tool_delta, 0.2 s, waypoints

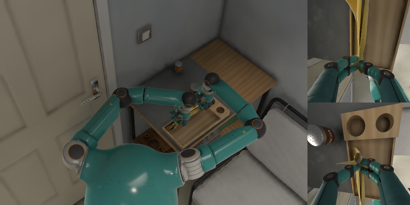R 251 1506 1168, -12 98 15, 62 19 -77, 0, tips 0 -6 143, 12 8 145, -12 8 145. L 127 1504 1067, -16 97 20, 61 26 -75, 0, tips 0 6 143, 12 -8 145, -12 -8 145. Base. Camera 1604, 0 79 62, 100 -1 0

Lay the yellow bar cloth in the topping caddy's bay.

R500502502501500500500t500505498i500496498m500495498 L500503500501500500500t500495498i500505498m500504498
